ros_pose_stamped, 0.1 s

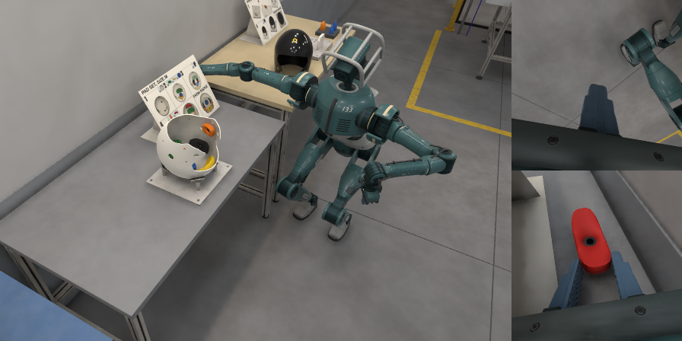R 393 -821 35, 84 -9 -54, 2 -98 20, 36. L 390 323 46, -25 -6 -97, -68 -70 22, 0. Base. Camera 1511 579 1151, -60 -43 -68, -61 79 4
right_pose: {position: {x: 0.3933, y: -0.8212, z: 0.0351}, orientation: {x: 0.874, y: 0.059, z: 0.474, w: 0.084}}
right_gripper: {position: 0.0364}
left_pose: {position: {x: 0.3900, y: 0.3233, z: 0.0462}, orientation: {x: 0.916, y: -0.380, z: -0.106, w: 0.075}}
left_gripper: {position: 0.0000}
base: {forward: 0.0000, left: 0.0000, turn_left: 0.000}

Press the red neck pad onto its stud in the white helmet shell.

right_pose: {position: {x: 0.3811, y: -0.8199, z: 0.0391}, orientation: {x: 0.874, y: 0.059, z: 0.474, w: 0.083}}
right_gripper: {position: 0.0003}
left_pose: {position: {x: 0.3900, y: 0.3235, z: 0.0462}, orientation: {x: 0.916, y: -0.380, z: -0.106, w: 0.075}}
